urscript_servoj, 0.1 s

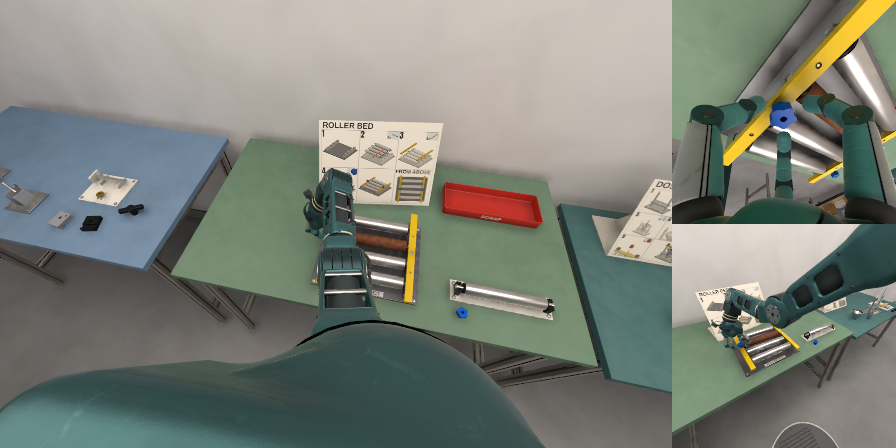R joints -24 40 48 28 -87 91, 537 222 89, 8 -20 -98, 36 -91 21, 49, tips 0 -32 153, 28 16 153, -29 17 152. Torso joints 828. Base. Camera 96 27 861, 52 21 -83, 37 -93 0
servoj([-0.4122, 0.6968, 0.8406, 0.4851, -1.5234, 1.5848])
rq_move(171)
set_thumb([0.000, -0.032, 0.153])
set_index([0.028, 0.016, 0.153])
set_middle([-0.029, 0.017, 0.152])
set_torso([0.828])
set_base([0.000, 0.000, 0.0000])

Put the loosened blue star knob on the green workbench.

servoj([-0.4189, 0.6542, 0.9142, 0.4198, -1.3203, 2.0708])
rq_move(170)
set_middle([-0.029, 0.016, 0.152])
set_base([0.000, 0.000, -0.0002])
